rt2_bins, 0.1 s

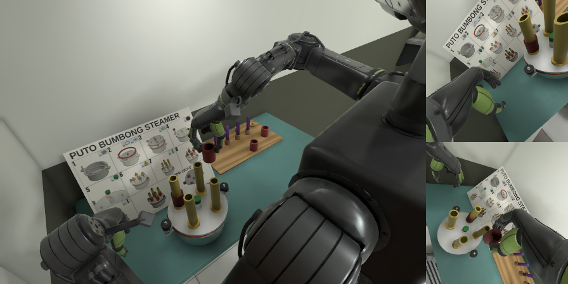R 371 85 1097, 0 0 -100, 84 54 0, 30, tips 15 24 124, 24 69 125, 6 69 125, -10 43 56, -22 42 51. L 369 369 972, 0 0 -100, -93 35 0, 41, tips 15 -19 124, 23 -75 125, 6 -75 125, -10 -40 66, -22 -39 60. Base. Camera 11 356 1470, 61 -49 -62, -66 -75 -6

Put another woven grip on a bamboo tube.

0 122 140 129 129 128 131 215 128 128 128 128 128 128 128 128 128 128 128 128 128 128 128 128 128 128 128 128 128 147 128 128 128 128 128 128 128 128 128 128 128 128 128 128 128 128 128 128
